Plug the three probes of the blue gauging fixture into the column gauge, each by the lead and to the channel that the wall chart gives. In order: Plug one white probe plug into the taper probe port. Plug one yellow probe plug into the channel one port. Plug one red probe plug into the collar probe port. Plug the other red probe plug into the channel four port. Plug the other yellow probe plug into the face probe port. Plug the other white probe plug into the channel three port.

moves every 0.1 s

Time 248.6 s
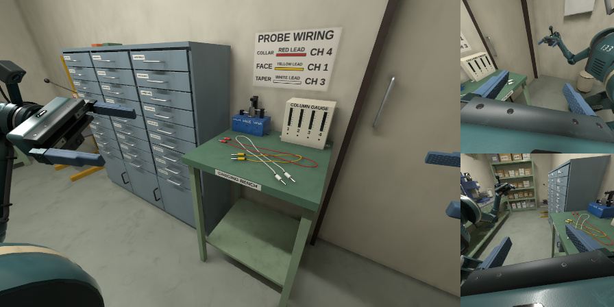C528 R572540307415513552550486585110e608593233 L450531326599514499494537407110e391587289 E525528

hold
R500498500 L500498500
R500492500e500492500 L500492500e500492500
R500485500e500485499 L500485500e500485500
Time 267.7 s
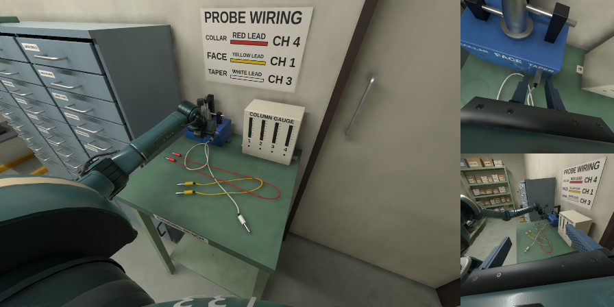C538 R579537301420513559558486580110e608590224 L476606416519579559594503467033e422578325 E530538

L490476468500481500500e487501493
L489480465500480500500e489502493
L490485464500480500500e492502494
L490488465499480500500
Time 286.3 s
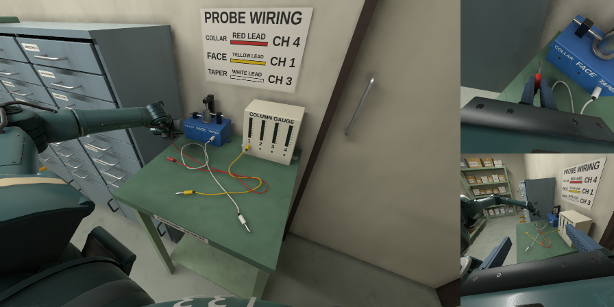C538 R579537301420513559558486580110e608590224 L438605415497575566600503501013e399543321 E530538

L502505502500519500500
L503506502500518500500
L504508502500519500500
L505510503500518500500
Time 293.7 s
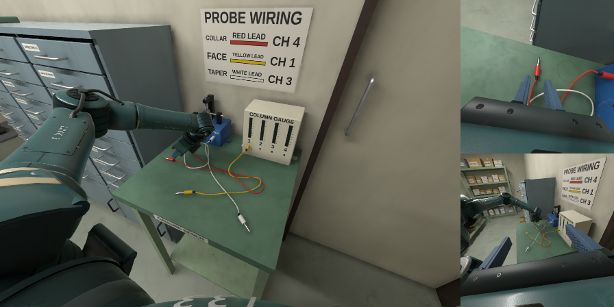C538 R579537301420513559558486580110e608590224 L444614392439576524540503592028e423541336 E530538

L482518509500497500500
L482519509500498500500
L486516507500498500500
L492512504
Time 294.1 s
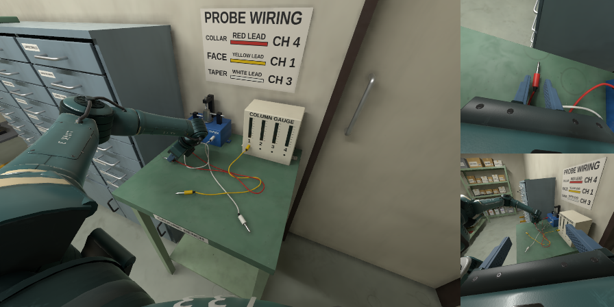C538 R579537301421513559558486580110e608590224 L438621396438576522537503593028e424545336 E530538

L496509501500500500495
L499506500
L500503500
L500501500
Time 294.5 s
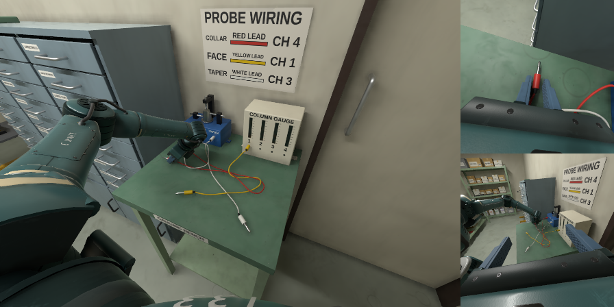C538 R579537301420513559558486580110e608590224 L436623396438575522537503593022e424546336 E530538

L500501500500500500478
hold
hold
hold
L500500500
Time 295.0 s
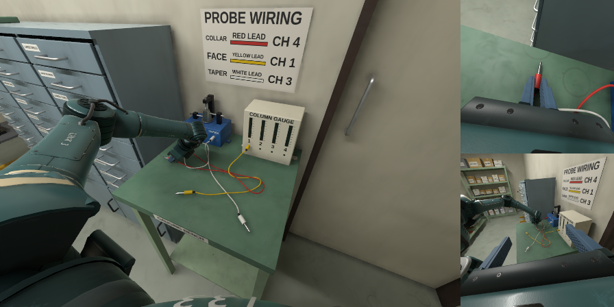C538 R579537301420513559558486580110e608590224 L437623396438575522537503593013e424546336 E530538

L500493500
L500485499500501500500
L504478500500507500500
L508476500500512500500
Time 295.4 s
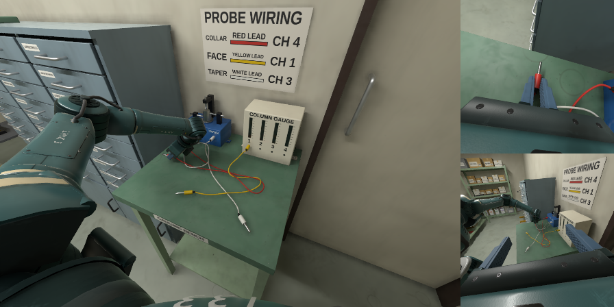C538 R579537301420513559558486580110e608590224 L437619396439576523539503592013e421544335 E530538

L510479499500513500500
L510485499500512500500
L508490499500509500500
L505495499500506500500e497494498
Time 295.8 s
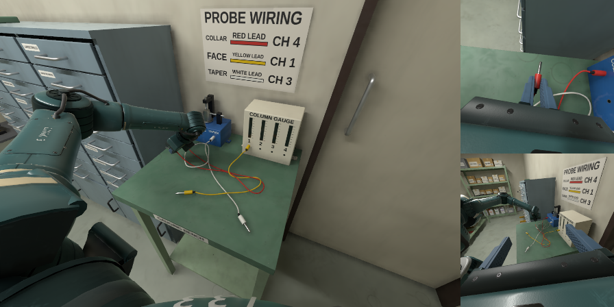C538 R579537301420513559558486580110e608590224 L441611395445576535556503583013e417540333 E530538

L502498500
L501499500
hold
hold
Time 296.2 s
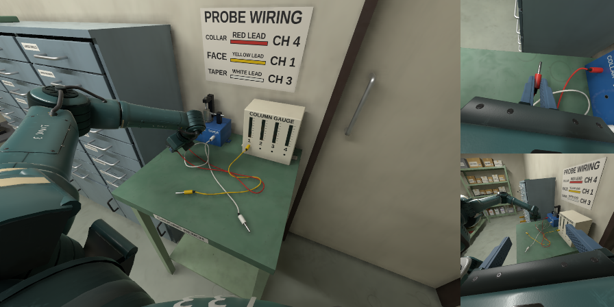C538 R579536301420513559558486580110e608590224 L442610395446576536558503581012e417539332 E530538

L508498498500503500500
L519495497500506500500
L533492494500511500500
L546490492500515500500
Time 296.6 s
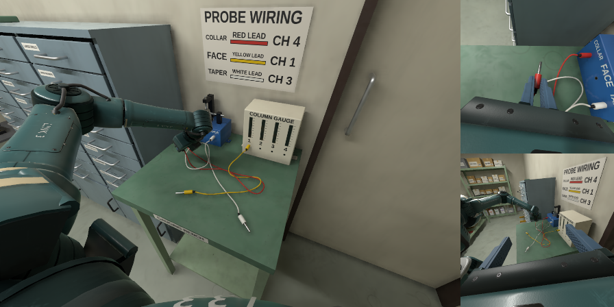C538 R579536301420513559558486580110e608590224 L452607393451576543568503573012e418538333 E530538

L553492490500518500500
L554495490500519500500e520495508
L554497488500519500500e522495508
L552497487500519500500e522494507
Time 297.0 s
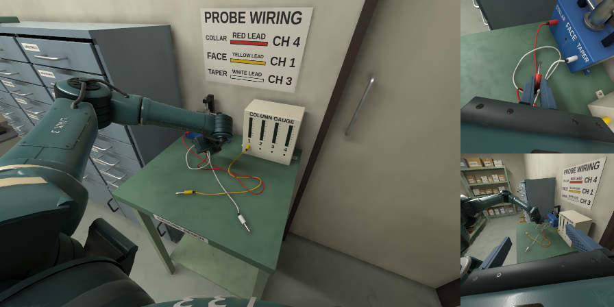C538 R579537301421513559558486580110e608590224 L473605389462575554584503554012e427536337 E530538

L551498487500519500500
L552498487500519500500
L551500487500519500500
L551501486499520499500
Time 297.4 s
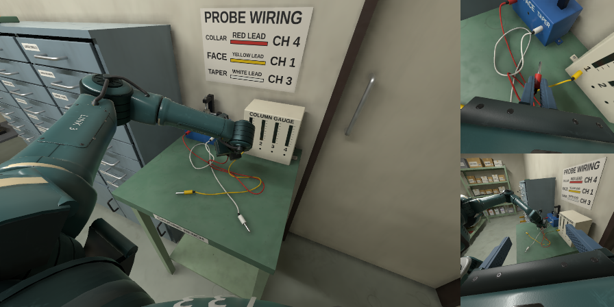C538 R579536301420513559558486580110e608590224 L498605382481575563597503524012e437535339 E530538

L550502486499520499500e523498503
L550502485500520500500
L549503486500519500500
L548504486500519499500
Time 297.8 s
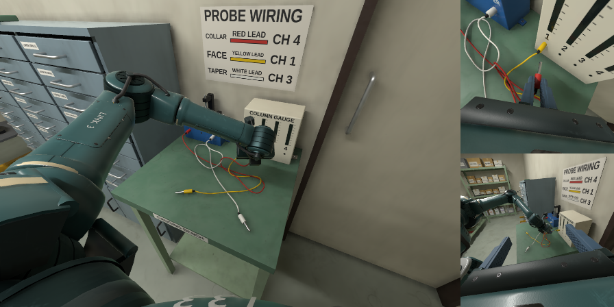C538 R579535301420513559558486580110e608589224 L519605376501576565600503495012e448534340 E530538

L546506487500519499500
L544508488500519500500e524502500
L541510491500519500500
L536511496500517500500
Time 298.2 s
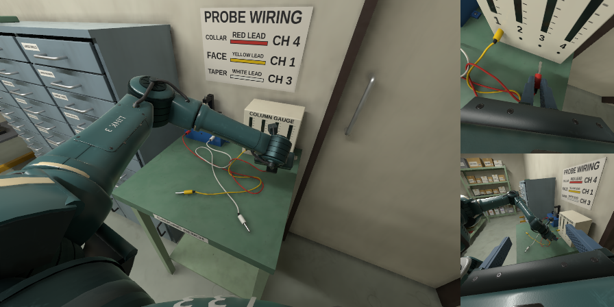C538 R579536301421513559558486580110e608589224 L538609372519576563594503467012e458537340 E530538

L527511503500513499500
L519508508500509499500
L511504511
L506501510
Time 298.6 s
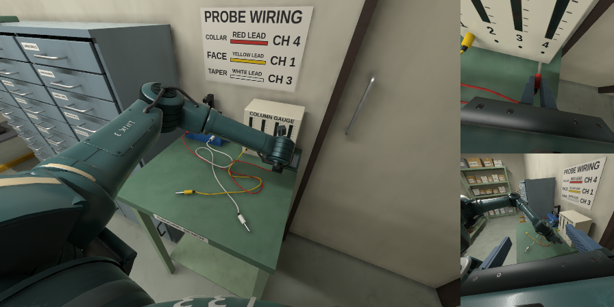C538 R579536301421513559558486580110e608589224 L545612375526576560590503457012e462540340 E530538

L502500507
hold
hold
hold
L503499504
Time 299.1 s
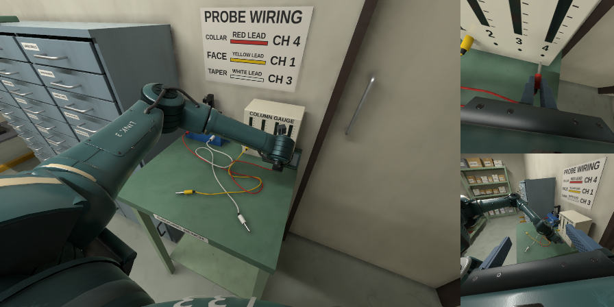C538 R579536301420513559558486580110e608589224 L546612376526576560590503457012e463540340 E530538

L505499508
L505500509
L505500509
L506500511
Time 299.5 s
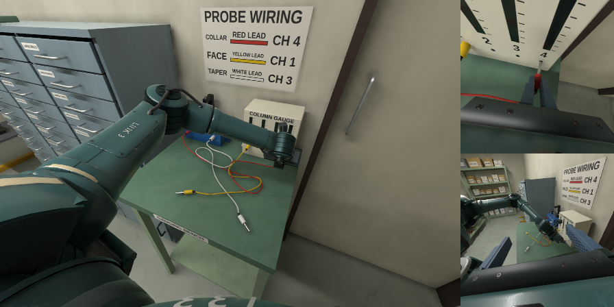C538 R579536301420513559558486580110e608589224 L548612380526576560590503457012e465541340 E530538

L506500513e508500499
L507500514e509500499
L507500515e509502499
L507500515e508502499
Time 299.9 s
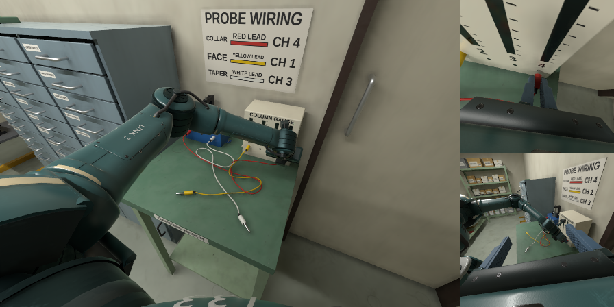C538 R579537301421513559558486580110e608590224 L550613385525576560591503458012e468542339 E530538

L507499515
L505499511
L503499508502501499500
L501499504
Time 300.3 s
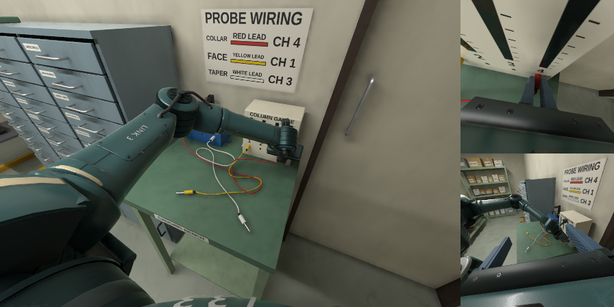C538 R579536301421513559558486580110e608590224 L551613387525577559591503458012e470542339 E530538

L500499499
L500499498
hold
hold
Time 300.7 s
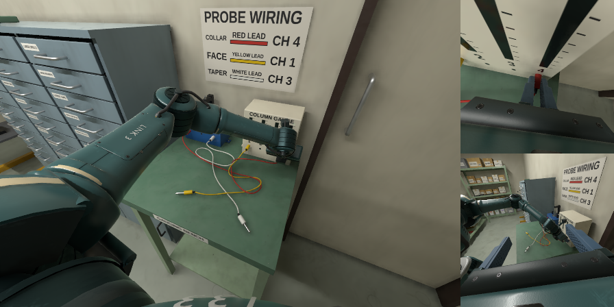C538 R579537301420513559558486580110e608590224 L551613387526576560590503457012e469542339 E530538

L500499499500500500514
hold
hold
hold
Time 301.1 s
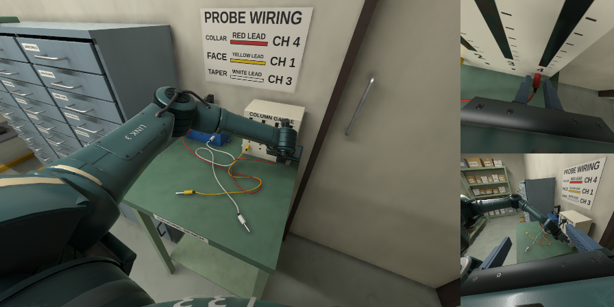C538 R579537301420513559558486580110e608590224 L551612386526576560590503457026e469542339 E530538

hold
hold
L497494499500498500500
L493488498500494500500
L486481495500489500505
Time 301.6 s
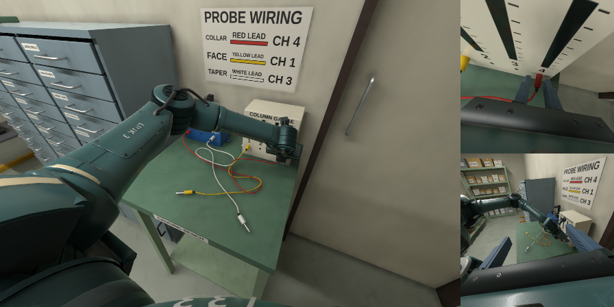C538 R579537301420513559558486580110e608590224 L549610386523576561592503461026e468540339 E530538

L479478491499484500503
L473479490499482500500
L470485490499482501500
L468490490499481501500
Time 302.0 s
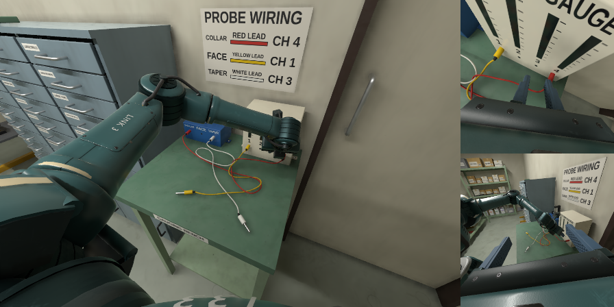C538 R579537301420513559558486580110e608590224 L538601382508576564599503485029e463535340 E530538

L466492490499480500500e490490500
L465495488498481500500
L464497488499481500503
L464499487499481500500
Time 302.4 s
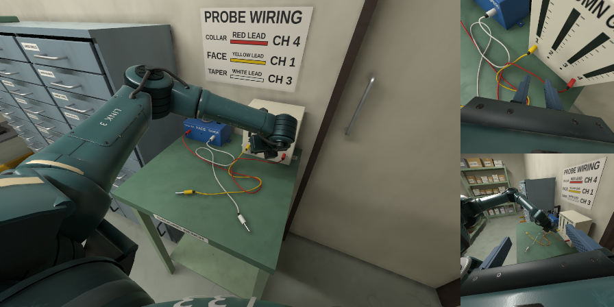C538 R579536301420513559558486580110e608590224 L524598376490577563599502513030e458532340 E530538

L464500487499481501500
L464501486499481500500
L464502485499481500500
L465503485498481500500
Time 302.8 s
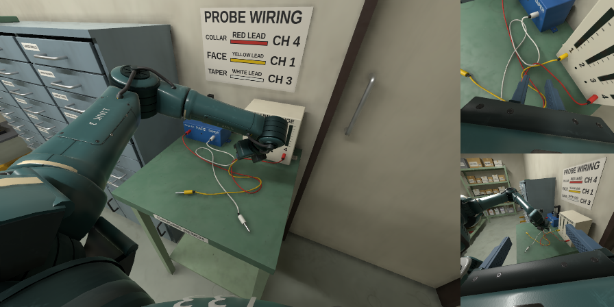C538 R579536301420513559558486580110e608590224 L510598371475578558593502537032e451532340 E530538

L465505484498481500500
L467506483499481500505e487501499
L468506483499481500503
L469507483499481500500
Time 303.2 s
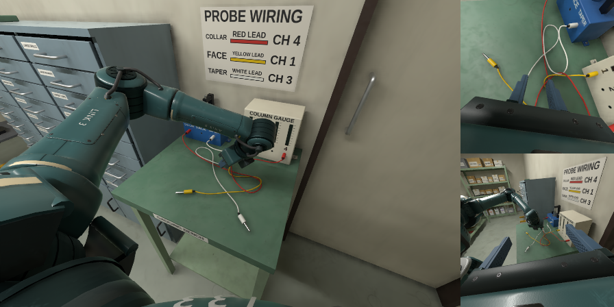C538 R579536301420513559558486580110e608589224 L494600363459579545576502565037e444532340 E530538

L469509482499481500500
L471511483499481500500
L473511483499481499500
L474511483500481499500
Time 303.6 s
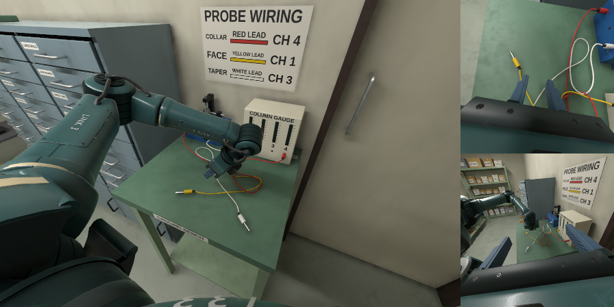C538 R579536301420513559558486580110e608589224 L481605355449580531555503584035e437536339 E530538

L476511484500482500500
L481512487499484500500
L487511491499486499500
L493508495500491499500
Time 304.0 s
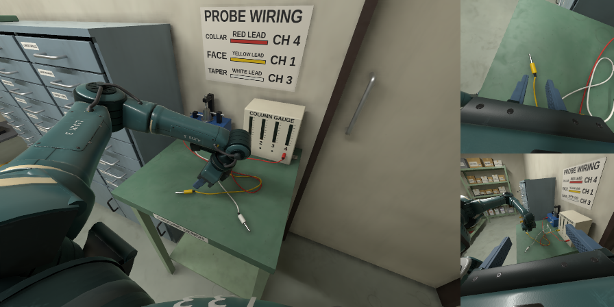C538 R579536301420513559558486580110e608589224 L473609350444581517533503595035e432539338 E530538

L496504497500495500500
L498502499
L499501500500499500500
L500500500
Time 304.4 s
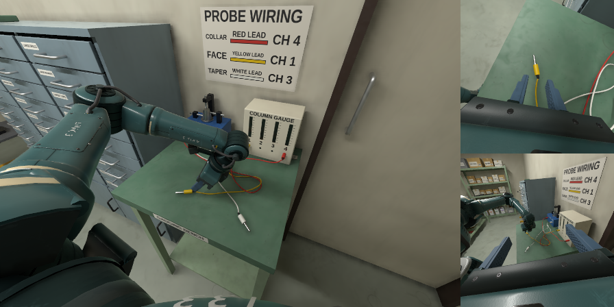C538 R579536301420513559558486580110e608589224 L472611349443581515528502596035e432540338 E530538

hold
L500501500
L494506502
L488513504e492501498
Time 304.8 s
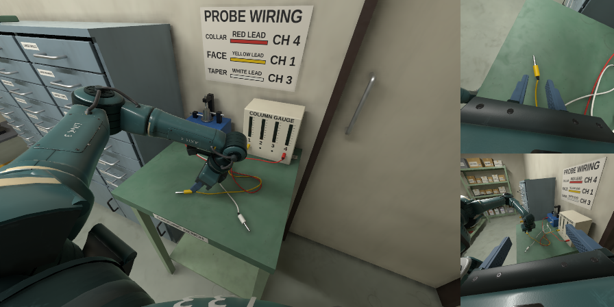C538 R579536301420513559558486580110e608589224 L471612349443581515528502596035e431541338 E530538

L482519506
L479522506
L484520504
L492514501500500500495
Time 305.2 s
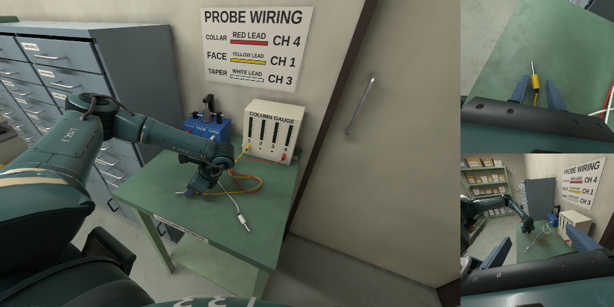C538 R579536301421513559558486580110e608590224 L463622352443581514528502596035e427544337 E530538

L498508500
hold
L500501500
L500500500500500500470
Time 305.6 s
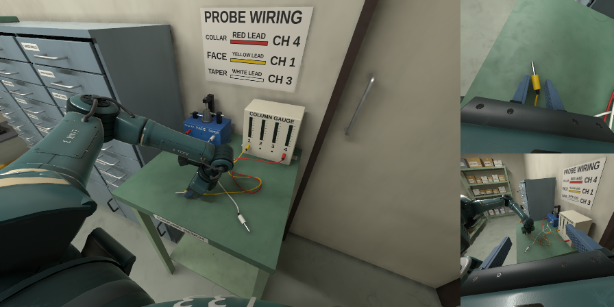C538 R579536301420513559558486580110e608590224 L463623352443581514528503596026e427545337 E530538

hold
hold
hold
L500499500
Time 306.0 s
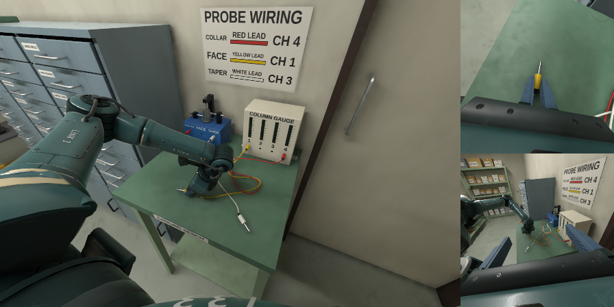C538 R579536301420513559558486580110e608590224 L463623352443581514528502596013e427545337 E530538

L501493501
L501485502500501500500
L500478506500507500500
L499475510500512500500
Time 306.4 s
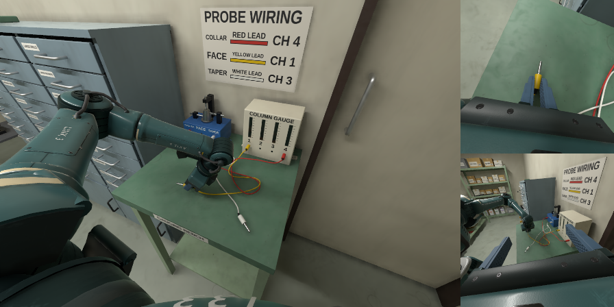C538 R579536301420513559558486580110e608590224 L463617353444581517532502595013e425542336 E530538

L499479511500514500500
L499485510500512500500
L499491507500509500500
L499495505500506500500
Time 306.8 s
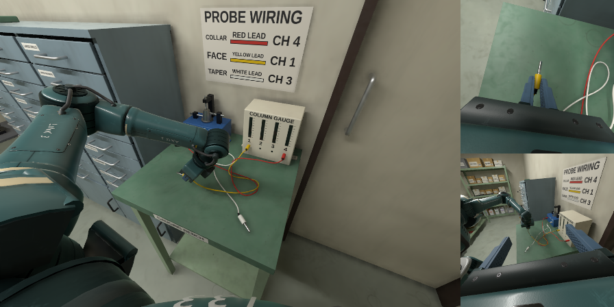C538 R579536301420513559558486580110e608590224 L462610357448581527549502587013e420539334 E530538

hold
hold
hold
L498497506500503500500
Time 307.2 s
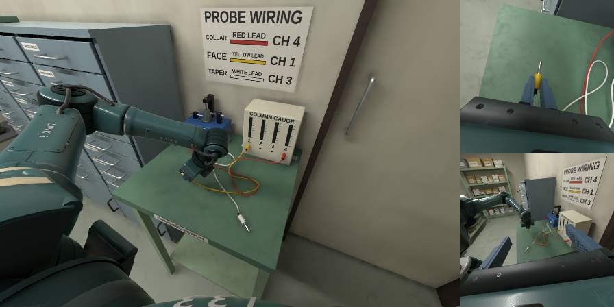C538 R579536301420513559558486580110e608590224 L462610358449581528551503586013e420539334 E530538

L497494513500506500500
L495492521500511500500e490493495
L493491528500515500500e487493493
L493491531500518500500e486495492
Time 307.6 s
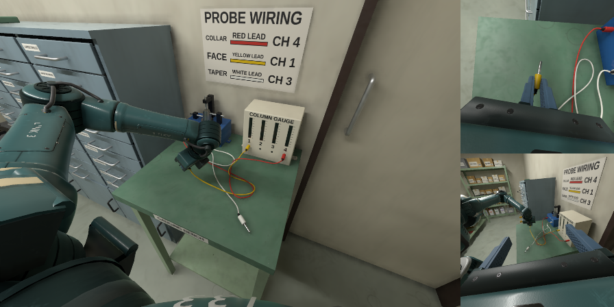C538 R579537301421513559558486580110e608590224 L459606368454581536566503575013e416537332 E530538

L493494530500519500500
L494495529501519500500
L494496527501519500500
L496496525500519500500
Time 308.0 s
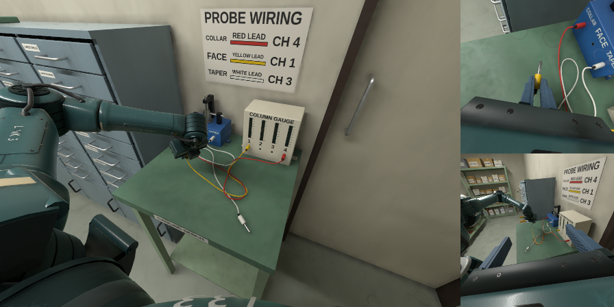C538 R579537301420513559558486580110e608590224 L457605380467581548584503553013e409537328 E530538

L496498524500519500500
L496499524500518500500
L496499523501518500500
L498500522501519500500
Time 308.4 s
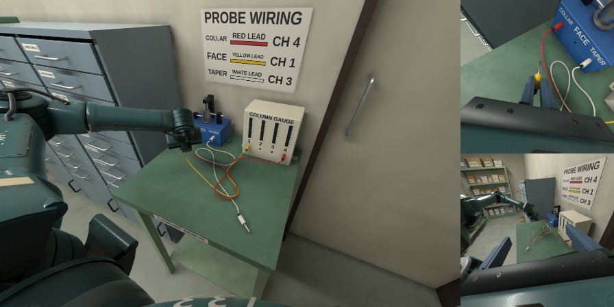C538 R579537301420513559558486580110e608590224 L455604391481581556596503528013e404538324 E530538

L498502520500519500500
L499503519500519500500
L499503518500518499500
L499504518500519499500
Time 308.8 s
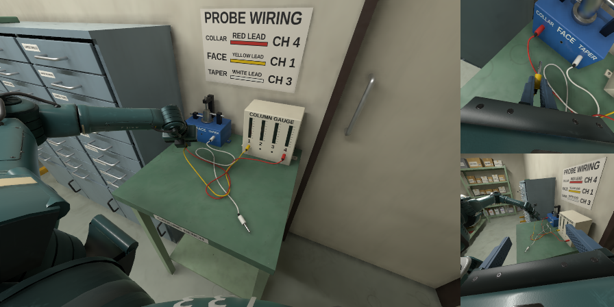C538 R579537301420513559558486580110e608590224 L454605398496581558600503504013e401539322 E530538

L499505518500519500500
L501506518500518500500
L503507517500518500500
L504510515500518500500e507499505
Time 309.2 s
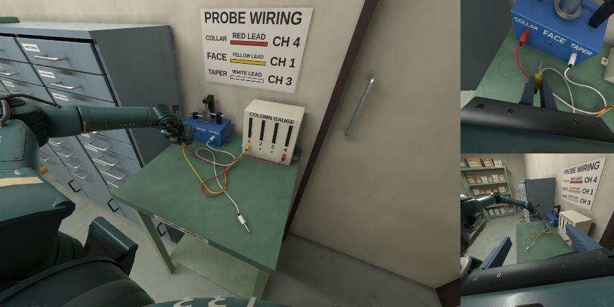C538 R579537301421513559558486580110e608590224 L455609407514581556596502472013e401540322 E530538

L504511514500516500500e509497507
L506508516501512500500e512500510
L507506516501508500500
L507504514
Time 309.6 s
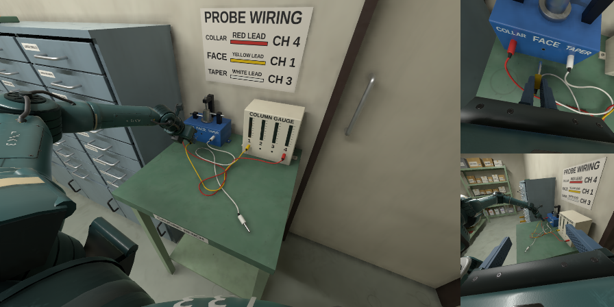C538 R579536301421513559558486580110e608590224 L457612414523581554590502457013e406539326 E530538

L505501511
L502500506
hold
L500500500
hold
